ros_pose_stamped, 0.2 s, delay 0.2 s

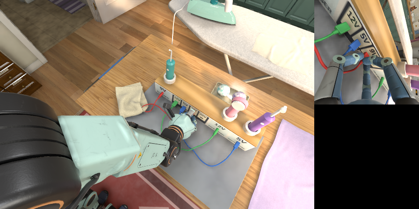R 640 -245 67, 82 -8 -57, 18 -91 38, 6, tips 0 -16 145, -2 -1 137, -12 7 144. Base. Camera 364 -270 661, 37 25 -89, 51 -86 -3
pose: {position: {x: 0.6399, y: -0.2453, z: 0.0667}, orientation: {x: 0.870, y: 0.170, z: 0.443, w: 0.134}}
gripper: {position: 0.0059}
thumb: {thumb_x: 0.0000, thumb_y: -0.0163, thumb_z: 0.1446}
index: {index_x: -0.0020, index_y: -0.0011, index_z: 0.1366}
middle: {middle_x: -0.0125, middle_y: 0.0071, middle_z: 0.1443}
base: {forward: 0.0000, left: 0.0000, turn_left: 0.000}

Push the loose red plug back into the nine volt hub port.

pose: {position: {x: 0.6461, y: -0.2464, z: 0.0665}, orientation: {x: 0.869, y: 0.170, z: 0.445, w: 0.135}}
gripper: {position: 0.0000}
thumb: {thumb_x: -0.0010, thumb_y: 0.0018, thumb_z: 0.1346}
index: {index_x: -0.0027, index_y: -0.0009, index_z: 0.1365}
middle: {middle_x: 0.0048, middle_y: -0.0146, middle_z: 0.1283}
base: {forward: 0.0000, left: 0.0001, turn_left: 0.000}
